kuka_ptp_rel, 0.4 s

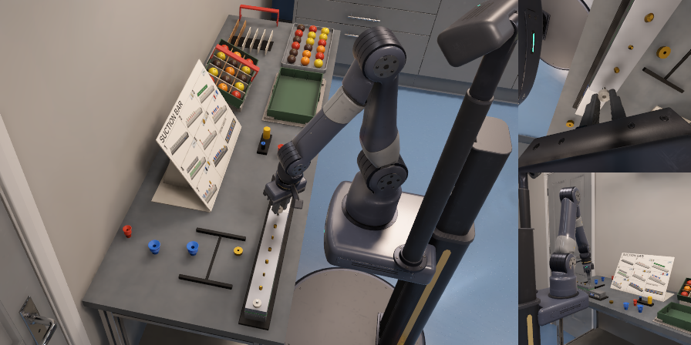R joints -22 18 128 -15 31 -101, 316 73 98, 11 -10 -99, 69 72 1, 20. Torso joints 554. Base. Camera 204 1053 1213, 13 -70 -71, -97 -22 5

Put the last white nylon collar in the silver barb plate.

PTP_REL {A1 0.50, A2 3.37, A3 0.25, A4 -1.83, A5 -3.56, A6 1.60}
GRIP(11.7)
